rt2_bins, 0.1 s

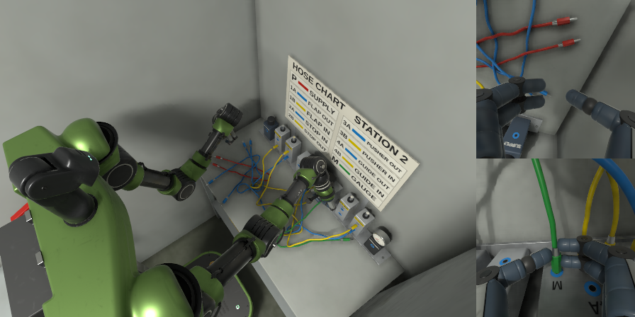R 693 -78 59, 9 0 -100, -3 100 -1, 5, tips 0 -12 128, 12 10 130, -12 12 130. L 514 400 134, 0 0 -100, -26 97 0, 24, tips 0 21 130, 12 -20 131, -12 -20 131. Base. Camera 212 -380 1277, 22 49 -85, 83 -54 -10

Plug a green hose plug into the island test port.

0 128 128 128 128 128 128 255 128 128 128 128 128 128 128 128 128 128 128 128 128 128 128 207 128 128 128 128 128 128 128 128 128 128 128 128
